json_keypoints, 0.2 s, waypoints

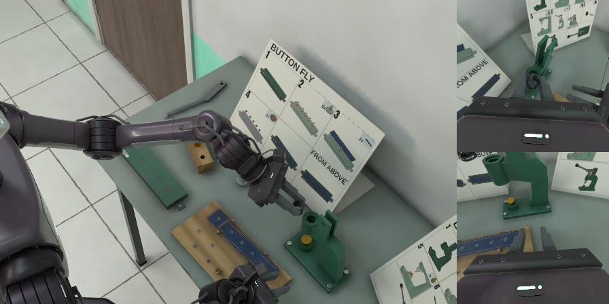R 550 -264 77, 79 7 -61, 8 -100 0, 31. L 654 -155 189, 50 -59 -63, -76 -65 0, 26. Base. Camera 165 -725 1388, 28 52 -80, 88 -47 0
{"right": {"points": [454.9, -272.4, 149.9, 547.7, -238.6, 77.1, 552.0, -289.9, 77.0]}, "left": {"points": [594.2, -84.4, 264.6, 636.8, -170.1, 188.6, 671.9, -140.2, 188.6]}, "base": [0.0, 0.0, 0.000]}

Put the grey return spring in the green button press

{"right": {"points": [454.8, -272.8, 149.0, 547.6, -239.0, 76.1, 551.9, -290.3, 76.1]}, "left": {"points": [611.3, -106.2, 258.4, 665.0, -182.8, 182.6, 680.1, -169.6, 182.6]}, "base": [0.7, 0.0, 0.000]}
